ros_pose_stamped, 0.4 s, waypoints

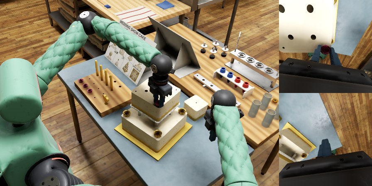R 697 -344 265, 0 0 -100, -26 -97 0, 0. L 628 -71 295, 0 0 -100, 0 -100 0, 29. Base. Camera 16 -749 1151, 45 60 -66, 81 -59 1
right_pose: {position: {x: 0.6969, y: -0.3440, z: 0.2651}, orientation: {x: -0.991, y: 0.131, z: -0.001, w: 0.002}}
right_gripper: {position: 0.0000}
left_pose: {position: {x: 0.6283, y: -0.0711, z: 0.2948}, orientation: {x: -1.000, y: 0.002, z: -0.001, w: 0.001}}
left_gripper: {position: 0.0290}
base: {forward: 0.0000, left: 0.0000, turn_left: 0.000}

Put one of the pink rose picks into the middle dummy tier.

right_pose: {position: {x: 0.6972, y: -0.3441, z: 0.2648}, orientation: {x: -0.991, y: 0.131, z: -0.001, w: 0.002}}
left_pose: {position: {x: 0.6289, y: -0.0716, z: 0.2932}, orientation: {x: -1.000, y: 0.002, z: 0.000, w: 0.001}}
left_gripper: {position: 0.0420}
